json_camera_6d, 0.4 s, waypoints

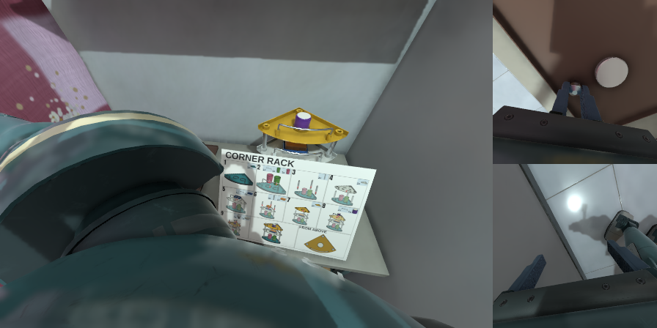R 236 926 417, 3 71 71, -94 -22 26, 110. L -345 159 619, 0 70 72, 79 -44 43, 20. Base. Head 52 46. Camera 1387, 0 -70 -72
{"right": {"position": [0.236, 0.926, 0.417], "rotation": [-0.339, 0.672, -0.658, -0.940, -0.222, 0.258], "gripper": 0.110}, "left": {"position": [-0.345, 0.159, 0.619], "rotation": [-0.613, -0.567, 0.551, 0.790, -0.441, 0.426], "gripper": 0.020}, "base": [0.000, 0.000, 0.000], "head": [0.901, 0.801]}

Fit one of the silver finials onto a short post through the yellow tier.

{"right": {"position": [0.236, 0.926, 0.417], "rotation": [-0.339, 0.672, -0.658, -0.940, -0.222, 0.258], "gripper": 0.110}, "left": {"position": [-0.336, 0.113, 0.592], "rotation": [-0.600, -0.575, 0.557, 0.800, -0.430, 0.418], "gripper": 0.000}, "base": [0.000, 0.000, 0.000], "head": [0.901, 0.801]}
